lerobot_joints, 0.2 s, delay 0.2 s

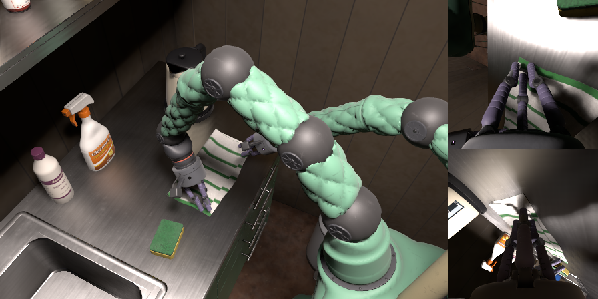R joints -62 67 24 62 52 10 14, 300 525 932, 4 66 -75, -4 -75 -66, 19. L joints 81 22 9 102 -12 60 -34, 57 542 930, -22 -50 -84, -63 73 -27, 18. Torso joints 291. Camera -424 252 1857, 58 28 -77, 44 -90 0
{"right_j1.pos": -61.8, "right_j2.pos": 67.2, "right_j3.pos": 24.2, "right_j4.pos": 62.4, "right_j5.pos": 52.0, "right_j6.pos": 9.9, "right_j7.pos": 14.4, "right_grip.pos": 18, "left_j1.pos": 80.6, "left_j2.pos": 22.3, "left_j3.pos": 9.1, "left_j4.pos": 101.8, "left_j5.pos": -12.3, "left_j6.pos": 60.1, "left_j7.pos": -34.3, "left_grip.pos": 17, "t1.pos": 290.5}

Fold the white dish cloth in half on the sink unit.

{"right_j1.pos": -61.4, "right_j2.pos": 68.2, "right_j3.pos": 22.9, "right_j4.pos": 62.4, "right_j5.pos": 50.9, "right_j6.pos": 10.2, "right_j7.pos": 15.1, "right_grip.pos": 18, "left_j1.pos": 81.3, "left_j2.pos": 22.1, "left_j3.pos": 9.4, "left_j4.pos": 102.2, "left_j5.pos": -12.5, "left_j6.pos": 59.6, "left_j7.pos": -34.8, "left_grip.pos": 18, "t1.pos": 290.4}
